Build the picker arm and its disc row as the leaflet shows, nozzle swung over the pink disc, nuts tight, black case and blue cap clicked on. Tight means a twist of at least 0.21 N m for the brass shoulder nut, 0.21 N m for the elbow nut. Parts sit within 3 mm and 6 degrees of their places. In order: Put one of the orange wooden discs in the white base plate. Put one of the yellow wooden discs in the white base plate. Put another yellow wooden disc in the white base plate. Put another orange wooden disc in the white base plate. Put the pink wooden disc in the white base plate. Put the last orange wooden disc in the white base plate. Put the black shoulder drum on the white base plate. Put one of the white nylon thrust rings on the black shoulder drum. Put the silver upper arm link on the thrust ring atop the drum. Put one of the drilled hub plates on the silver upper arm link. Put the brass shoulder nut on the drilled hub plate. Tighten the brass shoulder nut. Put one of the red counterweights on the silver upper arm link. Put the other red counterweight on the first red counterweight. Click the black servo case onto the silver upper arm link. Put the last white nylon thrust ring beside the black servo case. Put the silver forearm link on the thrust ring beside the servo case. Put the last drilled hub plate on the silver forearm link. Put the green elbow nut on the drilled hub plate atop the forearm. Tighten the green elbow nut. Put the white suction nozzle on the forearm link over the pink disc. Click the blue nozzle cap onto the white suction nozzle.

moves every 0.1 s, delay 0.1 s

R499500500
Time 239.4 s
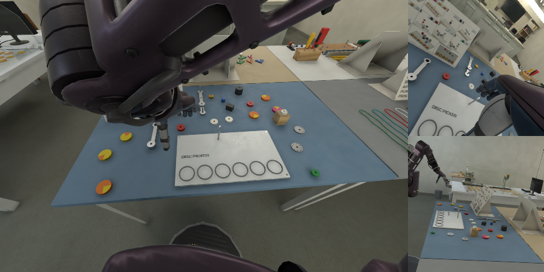C550 R483553301500600500518500598080t513490603i518589604m503590605r489590602l476588586e540482266

hold
R498502498498501502500
R497504496495503504500
R495507493492506507500e502502504
R492509490488508510500e502502504
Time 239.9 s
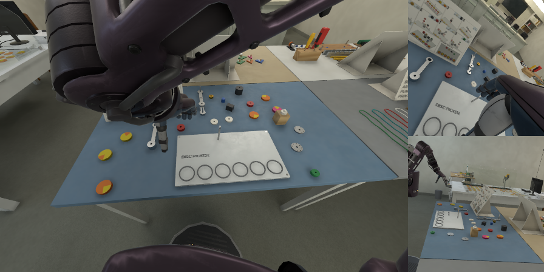C550 R482554300496600495520505598080t513490603i518589604m503590605r489590602l476588586e541482267

R489510487485511513500e503504506
R486510485482514516500e505506510
R483509484479517518500e506507511
R479506483476519520500e507508513
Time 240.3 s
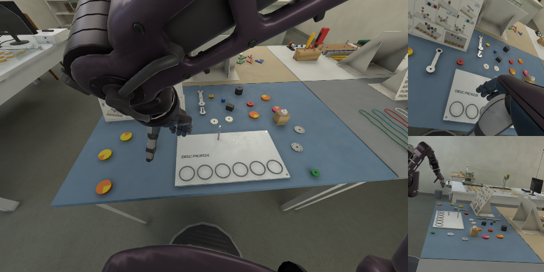C550 R477558294474594476533532589080t513490603i518589604m503590605r489590602l476588586e542484270

R475501483473523523500e508510514
R472496485469527524500e509511515
R469491489467531525500e510513516
R467485496464535525500e510515517
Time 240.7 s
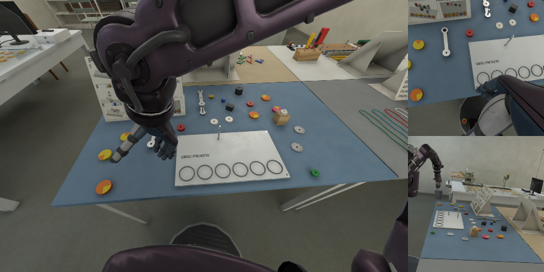C550 R465557286437566459541573554080t513490603i518589604m503590605r489590602l476588586e544487275

R467480505461538525500e511516518
R469476516458541524500e511518518
R473474527456544523500e512519518
R479476539454547521500e512521518
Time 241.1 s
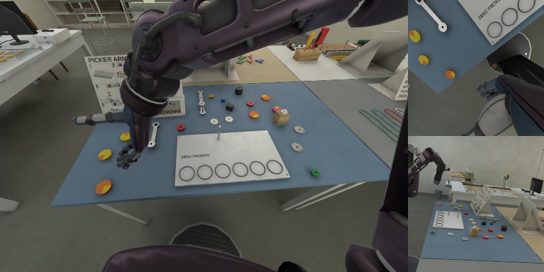C550 R451547290404520481523596485080t513490603i518589604m503590605r489590602l476588586e548493282

R484480549453547521500e511523519
R483487553461543523500e506527522
R480495550478538521500e499531524
R482506543492533514500e493535525
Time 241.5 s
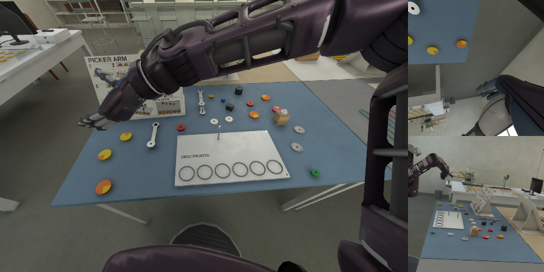C550 R443539311408495539469569435080t513490603i518589604m503590605r489590602l476588586e551502289

R489518537497531504500e491536523
R498531530496529495500e490537521
R508545523491527486500e490538519
R517551518482525482500e491532514
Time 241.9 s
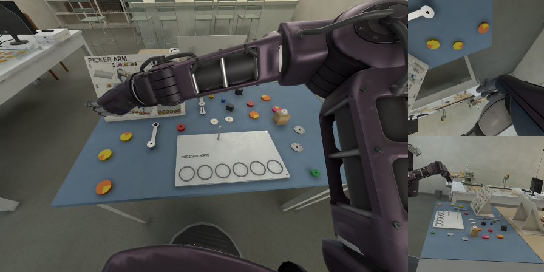C550 R441549327432498574442564449080t513490603i518589604m503590605r489590602l476588586e547516298

R523551514472524482500e493523509
R526547507466523484500e493516506
R525541498465520486500e495511504
R524537489464517487500
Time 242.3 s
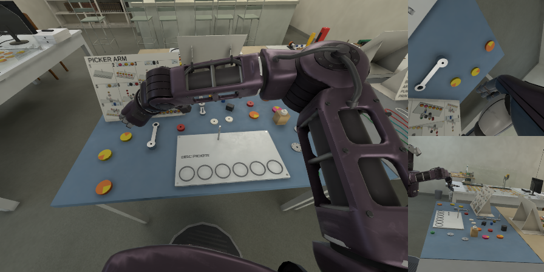C550 R452570333464542583440558444080t513490603i518589604m503590605r489590602l476588586e544526303

R521531481465514488500
R517524475466510489500e495510503
R514517472468507490500e495508502
R511510471470505492500e496507502
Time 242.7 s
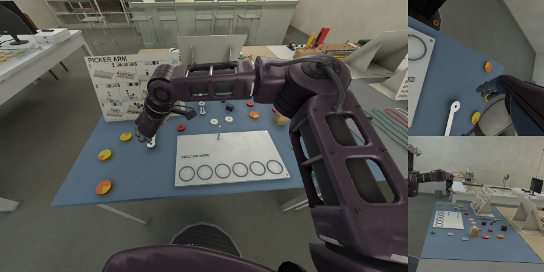C550 R461583324487581557438538431080t513490603i518589604m503590605r489590602l476588586e543531304

R508505472472503493500e496508502
R506501474475502495500e496507502
R504498476478501496500e498507501
R503496480482500497500e497505501
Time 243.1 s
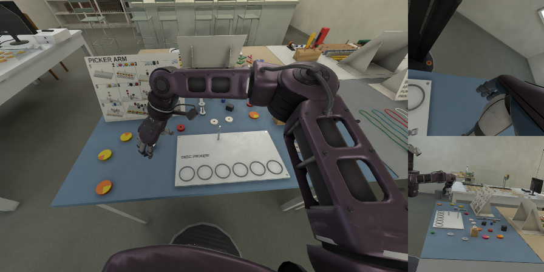C550 R465586312497597523437516424080t513490603i518589604m503590605r489590602l476588586e542534305

R502495484485500498500e497504501
R502496487488500499500e499504501
R501497491491500500500e501502500
R500498495495500500500e500501500
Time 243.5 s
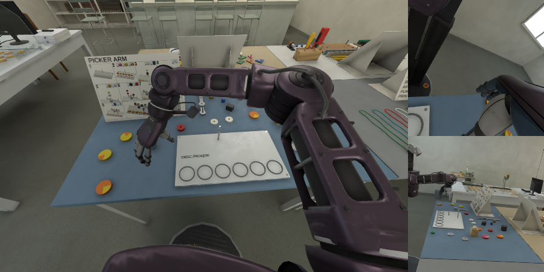C550 R466584305500600503438502422080t513490603i518589604m503590605r489590602l476588586e541536305

Re499501500
hold
hold
R500499499
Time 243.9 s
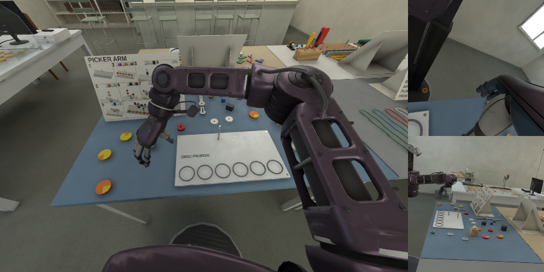C550 R466584305500600500438500422080t513490603i518589604m503590605r489590602l476588586e541536305

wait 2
Ri501500500r500493501l500499501
Rm501500500r500468497l501483506
Ri502500500m502500500r501447476l505456499
Rr502455458l506448476
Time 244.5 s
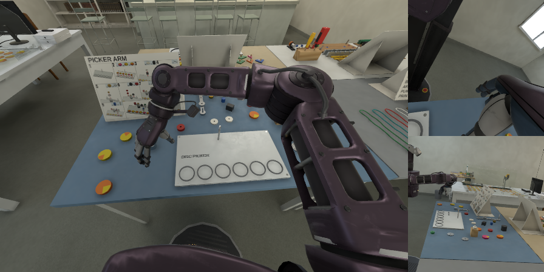C550 R466583304500600500438500422080t513490603i518589604m504590605r489578603l477583588e541536305

Rr501477461l504465460
Rr501496479l501489469
Rl500501486
Rr500500498l500500496
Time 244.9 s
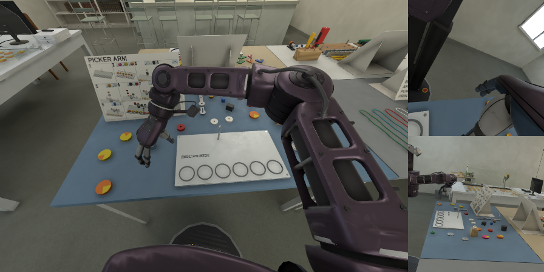C550 R466583304500600500438500422080t513489603i520589604m505590605r491533559l482532554e541536305

Rr500500496l500500497 B499503501
Rr500500497 B496513504
B491526507
B487539511
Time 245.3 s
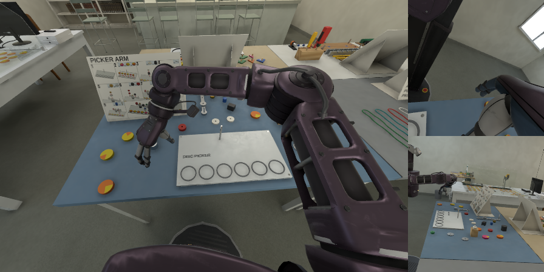C550 R466583304499600500438499422080t513489603i520589604m505590605r492533556l482533550e541536305

B484549514
B481555516
B480558516
B480557516
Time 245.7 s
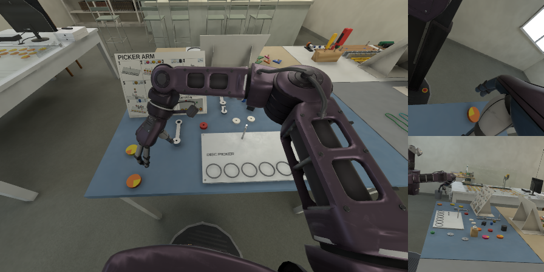C550 R466584304500600500438500422080t513489603i520589604m505590605r492533556l482533550e544536305

B482553515
B485545513
B489534509
B493521506
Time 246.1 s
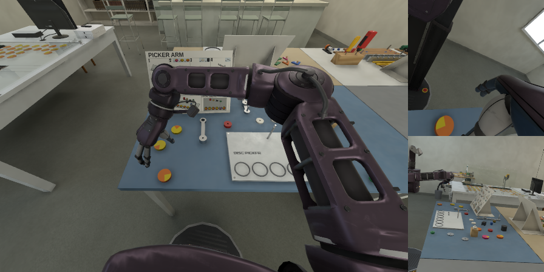C550 R467584305500600500438500422080t513489603i520589604m505590605r492533556l482533550e545536305

hold
hold
hold
hold
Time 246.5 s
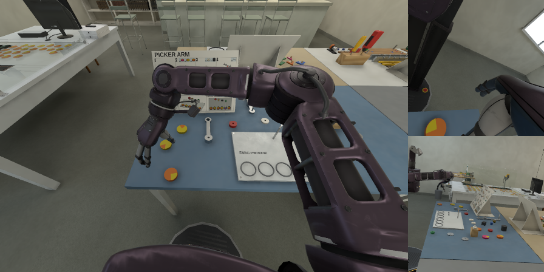C550 R466583305500600500438500422080t513489603i520589604m505590605r492533556l482533550e541536305

hold
hold
hold
hold
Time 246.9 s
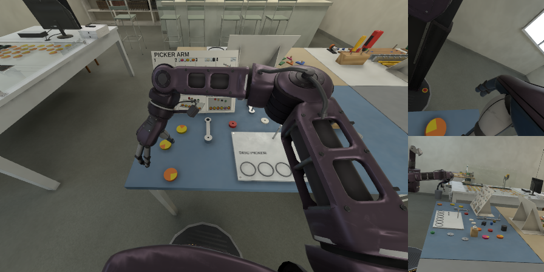C550 R466583304500600500438500422080t513489603i520589604m505590605r492533556l482533550e541536305

R500510499t500508501i500492501m500492500
R500522500t500511501m500489500
R500535500t500508501i500493501m500495500e502527503
R500544500t500504500i500496500m500496500e501535503
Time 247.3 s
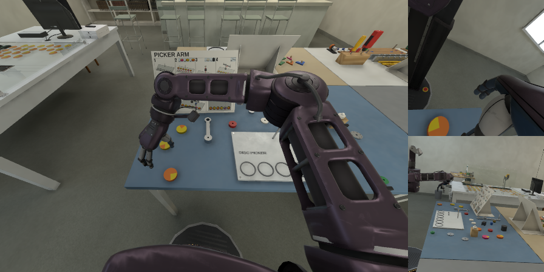C550 R466589305500600500438500422070t513498604i520581605m505581605r492533556l482533550e541538306

R500545499t500506501i500496500m500497500r500500499l501500499
R500540499t500501500i500499500m500497500l501500500e500534500
R500532499m500499500e499531499
R499523499e500524498
